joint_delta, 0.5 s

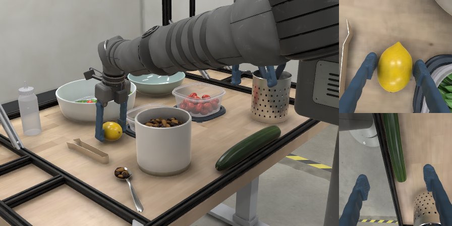R joints 72 47 -73 121 137 -129 29, 393 -190 197, -17 0 -99, 99 0 -17, 99. L joints 69 -6 -67 21 79 -84 52, 727 52 27, 17 0 -98, 0 -100 0, 68. Camera -197 763 549, 64 -67 -38, -73 -69 -1

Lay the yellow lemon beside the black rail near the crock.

L500500500500500500500480
